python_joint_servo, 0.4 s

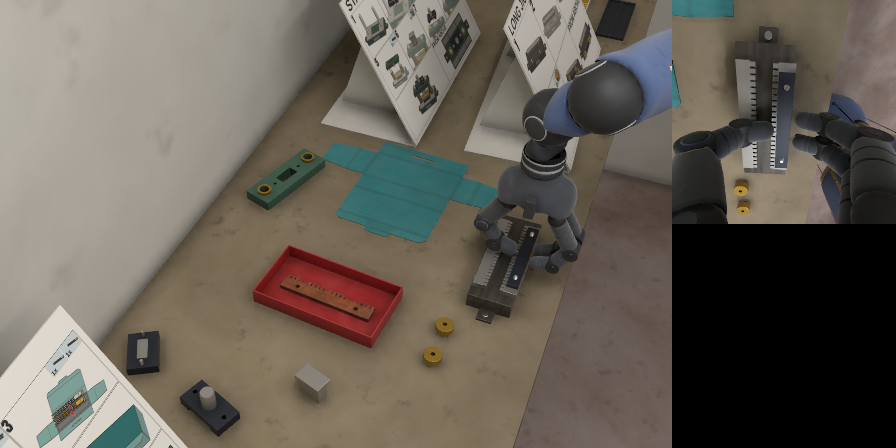R joints 155 39 -121 130 -69 46 -24, 510 -184 41, 0 0 -100, -94 -34 0, 23, tips 0 -24 159, 15 22 161, -15 22 161. Torso joints 237. Base. Camera 86 670 987, 50 -52 -69, -73 -69 -1
arm.servo_j([2.713, 0.679, -2.112, 2.273, -1.212, 0.799, -0.421])
arm.gripper.move(0.023)
arm.move_thumb(0.000, -0.024, 0.159)
arm.move_index(0.015, 0.022, 0.161)
arm.move_middle(-0.015, 0.022, 0.161)
torso.move(0.237)
base.move(0.000, 0.000, 0.000)

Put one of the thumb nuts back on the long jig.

arm.servo_j([2.733, 0.657, -2.088, 2.235, -1.236, 0.847, -0.436])
arm.gripper.move(0.034)
arm.move_thumb(0.000, -0.029, 0.159)
arm.move_index(0.015, 0.027, 0.160)
arm.move_middle(-0.015, 0.027, 0.160)
